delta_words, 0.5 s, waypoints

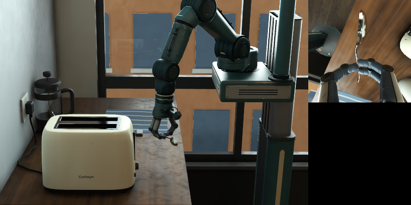R 33 644 1551, -3 100 -2, -84 -4 -55, 0, tips 0 -10 108, 10 3 109, -10 3 108. Camera 724, 0 32 95, 100 -1 0

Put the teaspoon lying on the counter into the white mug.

R left 35 up 45 away 14 tipaway 1 ccw 33 tipleft 3t500504498i500497498m500498499
